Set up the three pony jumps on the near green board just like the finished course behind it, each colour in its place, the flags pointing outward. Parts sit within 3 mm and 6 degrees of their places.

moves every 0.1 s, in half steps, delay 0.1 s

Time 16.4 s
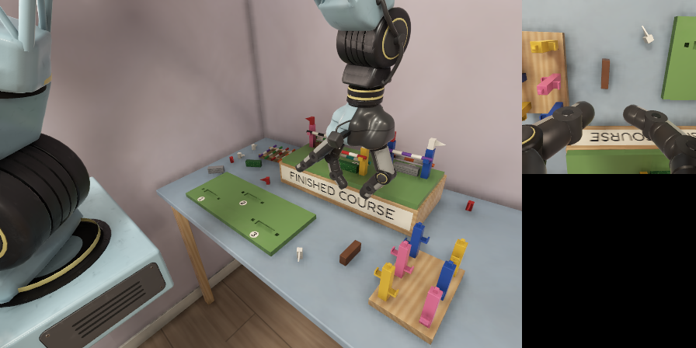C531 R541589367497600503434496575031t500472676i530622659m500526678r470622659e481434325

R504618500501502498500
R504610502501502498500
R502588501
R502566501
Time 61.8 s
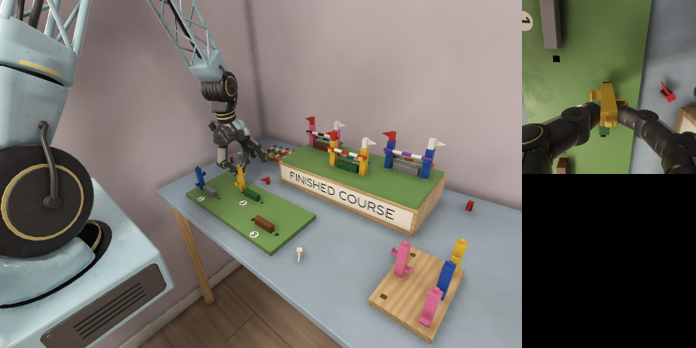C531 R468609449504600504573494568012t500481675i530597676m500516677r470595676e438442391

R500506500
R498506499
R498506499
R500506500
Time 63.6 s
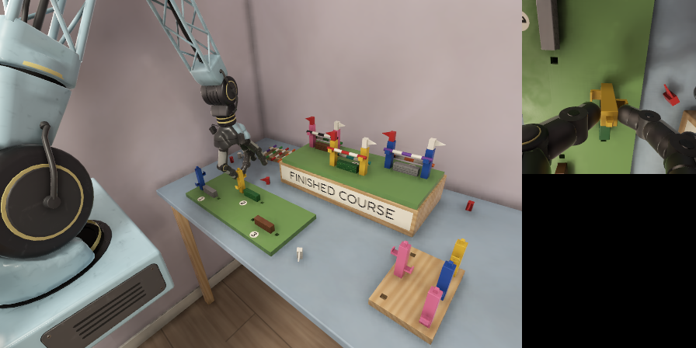C531 R468610449504600504573494568018t500478675i530597676m500519677r470595676e438443391

R512460483500498500500t500493501i500516491m500507501r500520489
R530454467500494500500t500496501i500516490m500505501r500520488
R553464443500486500500i500516489r500516489
R573478423500478500500i500507494r500512491
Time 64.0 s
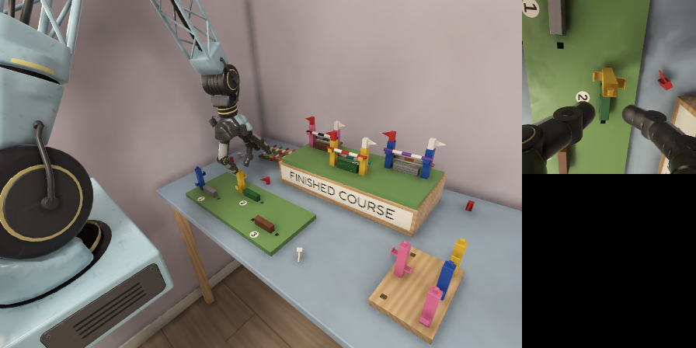C531 R474602442504600505569494572030t500473676i530613667m500525678r470615664e440437382

R580490417499470502500i500508493r500509493e542484455
R574494421499464502500i500505496e529490469
R569498428498462499500r500502498e522494475
R568498429498462499500e520496478
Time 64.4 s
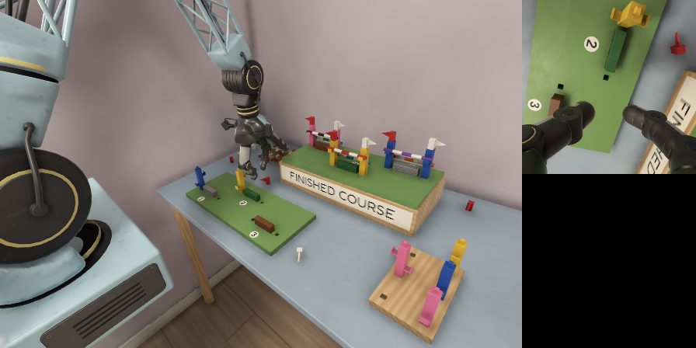C531 R491600425502600506548494587030t500472676i530618663m500525678r470624657e448434373

R568496429498462499500i500505496e526496476
R566496429498462499500i500505495r500503497e539496467
R566498429498464499500e546498459
R568498429500464500500i500504496e547500457
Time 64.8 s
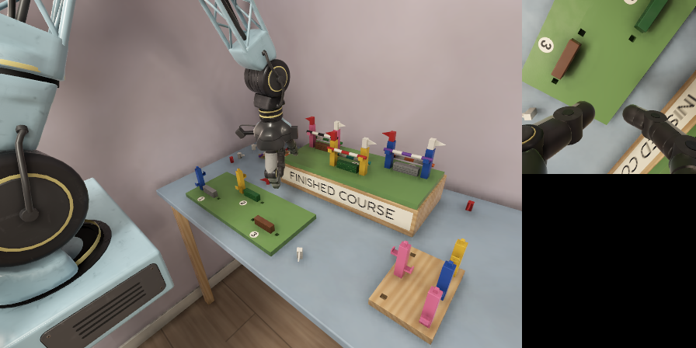C531 R505600410501600505522495597030t500472676i530621660m500525678r470622659e456433366

R568496429500462500500e548500455
R568498429498460499500e549502454
R571498426498460499500e547504453
R572498425498460499500
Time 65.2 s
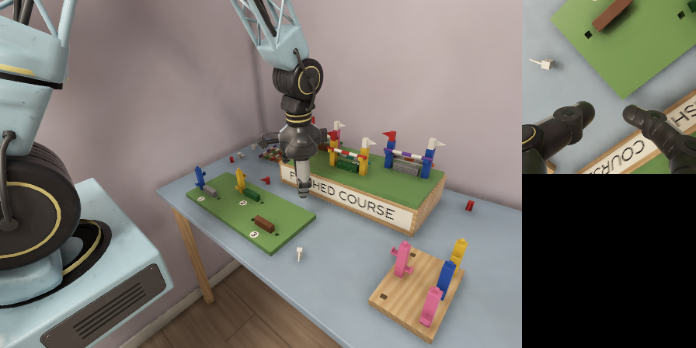C531 R520599394499600505492495600030t500472676i530621660m500525678r470622659e467433356

R574496421500458500500i500505496
R577496418500456500500
R580498413498456499500
R584498412498454499500i500501499
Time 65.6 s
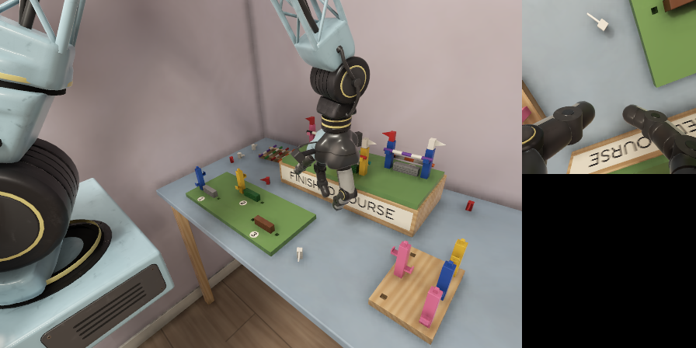C531 R537598376498600504460495592030t500472676i530625657m500525678r470622659e477435343

R586498409500454500500
R586498409500462500500
R579496414499472497500e537518455
R563500431499482497500e529516469
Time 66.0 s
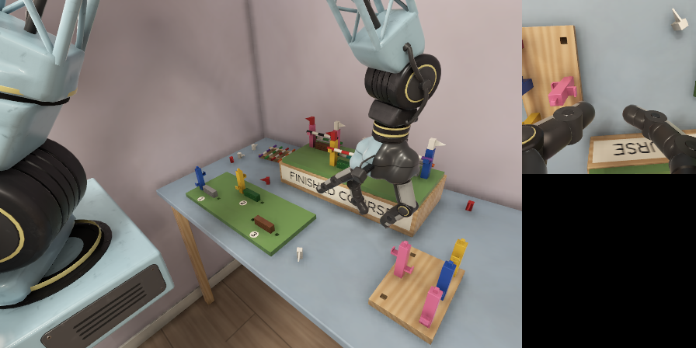C531 R555598357497600503435495576030t500472676i530625657m500525678r470622659e487439331

R549502447500492500500
R533506464500498500500
R519508482
R505504493
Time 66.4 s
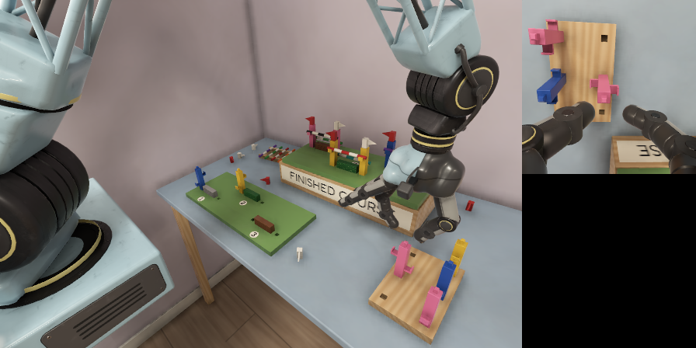C531 R563599349496600504432495573030t500472676i530625657m500525678r470622659e492442327

hold
R500500500
hold
R500502500
R500510500498498499500
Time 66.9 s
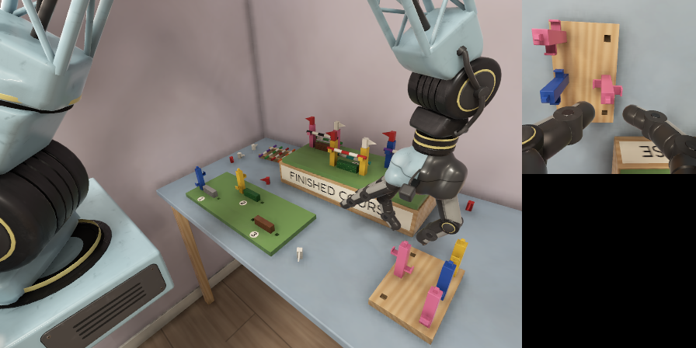C531 R563599349497600503432495574030t500472676i530625657m500525678r470622659e492442327

R499522502
R499534502
R500540500
R500538500
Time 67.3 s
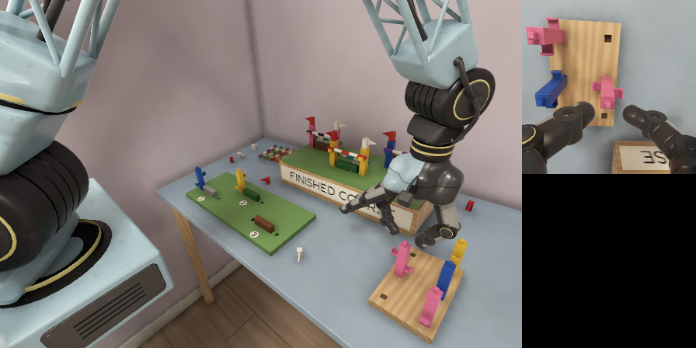C531 R563604349497600502432496573030t500472676i530625657m500525678r470622659e496446328

R500532500t500502500m500499500r500502498
R498522499t500505500m500495500
R498514499t500505500
Rt500505500m500495500r500503497
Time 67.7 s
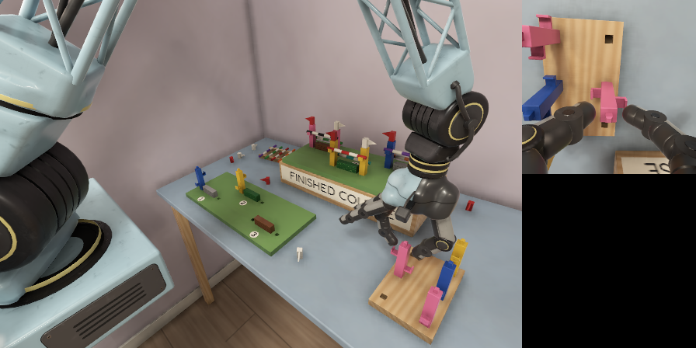C531 R563611349497600502432496573025t500475676i530625657m500523678r470622660e499449328

R500500500t500505500m500495500
Rt500505500m500495500
Rt500502499m500497499
Rt500510496i500496503m500486494r500501499
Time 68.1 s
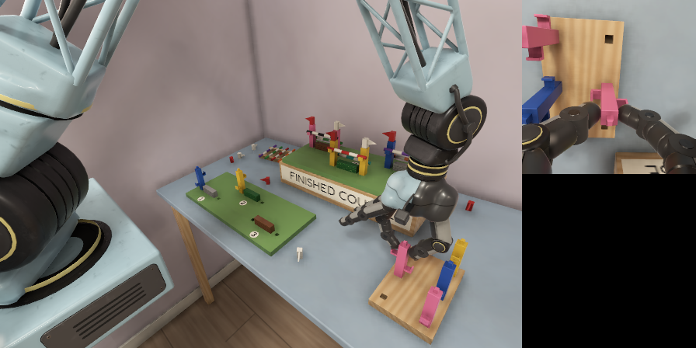C531 R563611349497600502432496573016t500480676i530625657m500518678r470621660e499449328

Rt500517493i500493506m500475488r500497502
R500498500t500518492i500493506m500473487r500494505
R500488500t500518492i500492506m500473487r500493506
R498474499i500492506r500495504
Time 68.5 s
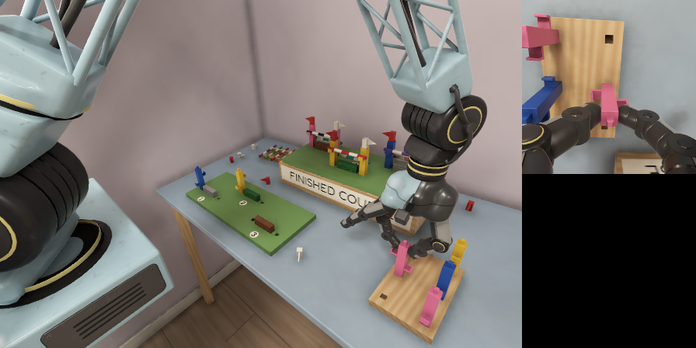C531 R563611349497600502432496573012t500482675i530619662m500517677r470614666e499448328

R495458502t500517493i500492506r500495503
R490448509i500492505r500496503
R467458525500506500500i500492505r500496502
R442478542500514500500i500492505r500495503
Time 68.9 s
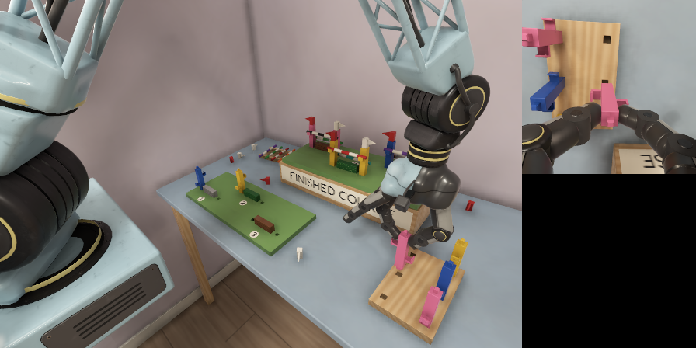C531 R561602350497600503432496573012t500482675i530609669m500517677r470609669e491442328

R419490561500530500500i500492505r500498501
R407494568499548502500i500492504e443470556
R402496569501556503500e441472559
R405498568501558503500e441476555
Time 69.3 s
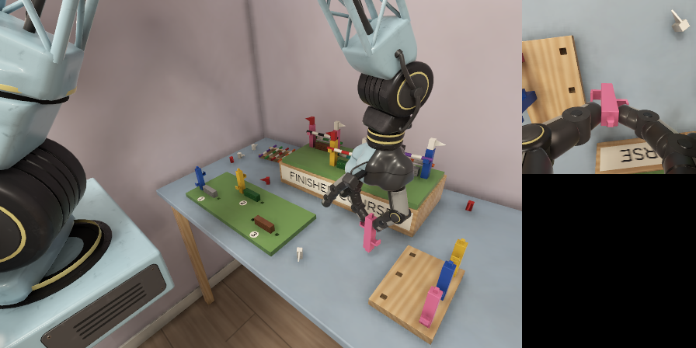C531 R543600363498600503455496589012t500482675i530599674m500517677r470602674e479436339

R409498563499558502500i500496501e443478549
R414500561500556500500
R418500558500552500500
R422500553501550503500
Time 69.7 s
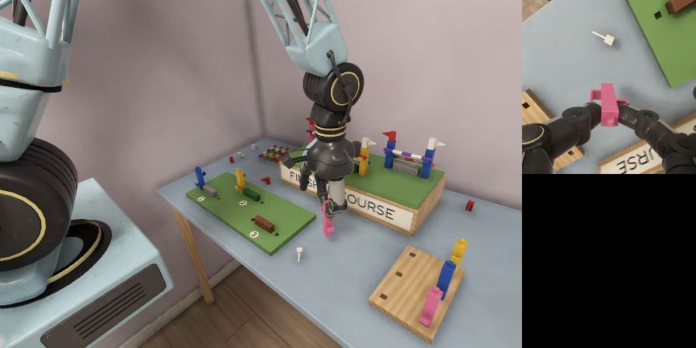C531 R524600376500600504496496600012t500482675i530595676m500517677r470603674e467432349

R427500553501548503500
R429498552501546503500
R430498550500544500500
R431498548500544500500e454492526
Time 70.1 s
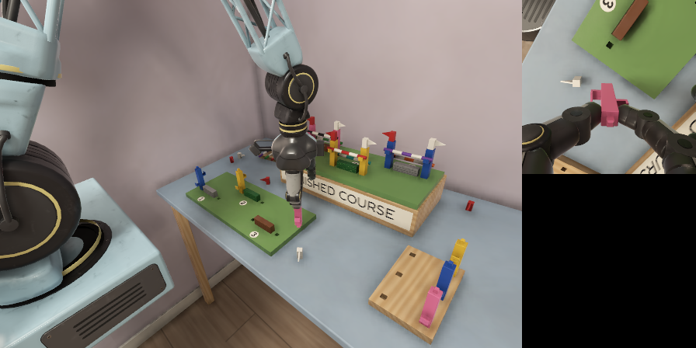C531 R508599388501600504532496595012t500482675i530594676m500517677r470603674e456429357

R430498550499544502500e463494514
R432498551502542501500e470494509
R430500550502540501500e472494509
R427502551500534500500e472498518
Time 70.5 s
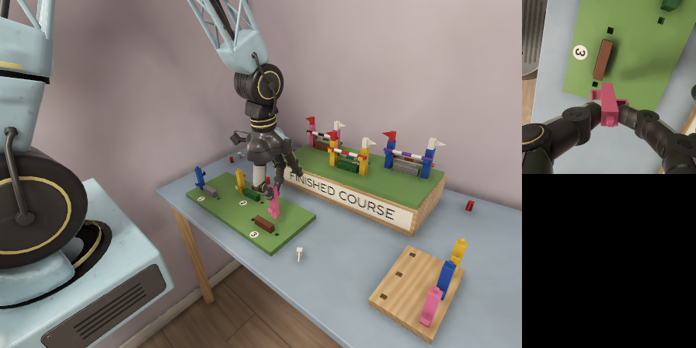C531 R493599399502600504561495579012t500482675i530594676m500517677r470603674e449428360

R430508550499524502500
R444520539501514503500
R465534524
R484534511
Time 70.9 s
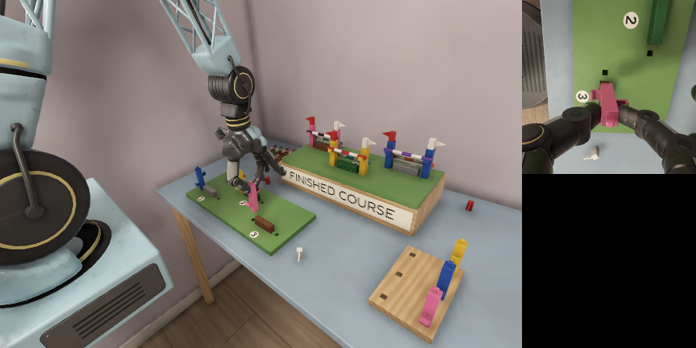C531 R479602408502600503572496569012t500482675i530594676m500517677r470603674e445430367

R497526503
R501514498
hold
hold
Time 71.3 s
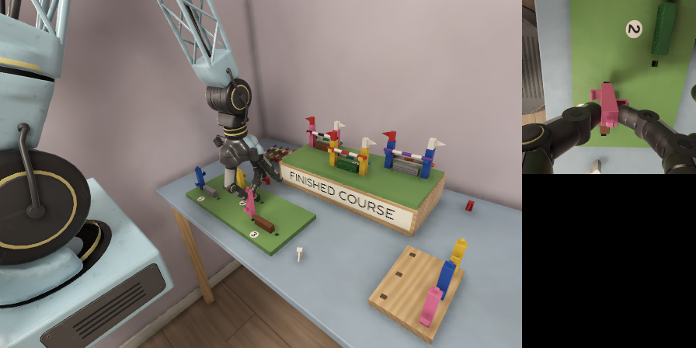C531 R478607409502600504572496569012t500482675i530594676m500517677r470603674e448432370

hold
R497502501499502497500
R497506503500502496500
R497508503
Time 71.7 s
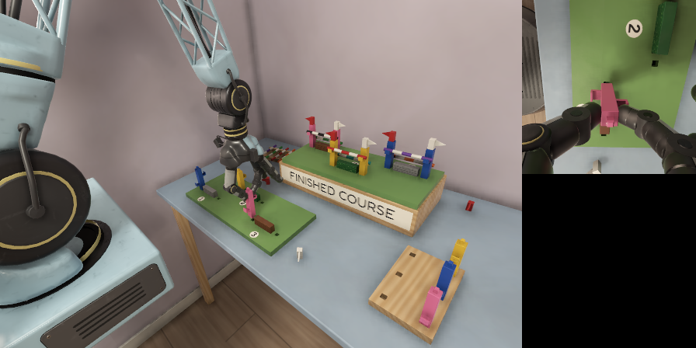C531 R478608409503600504573495568012t500482675i530594676m500517677r470603674e446432372

R500506500501500498500
R501506498
R498506499
R500506500
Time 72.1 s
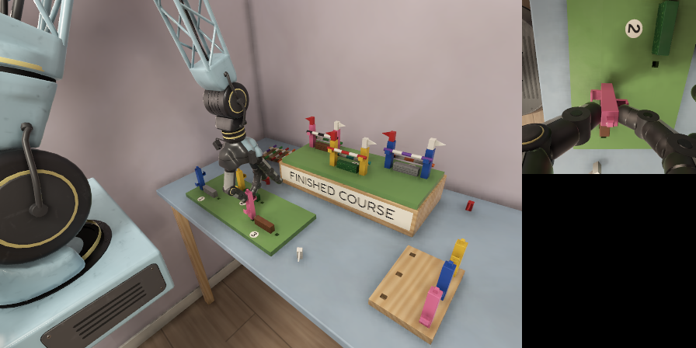C531 R478609409504600504573494568012t500482675i530594676m500517677r470603674e447433373

R500504500
R500506500
R500508500
R500508500
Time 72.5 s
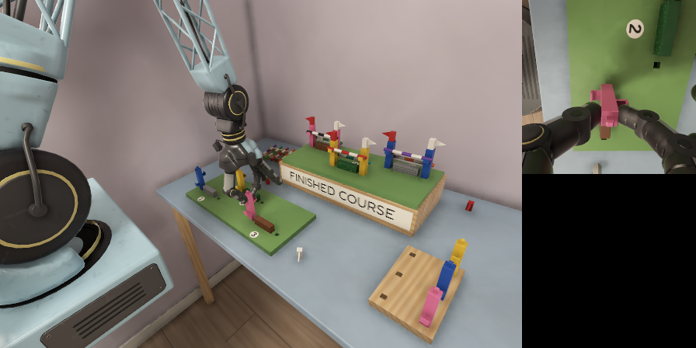C531 R478610409504600504573494568012t500482675i530594676m500517677r470603674e447434374

R500508500
hold
R500502500
hold
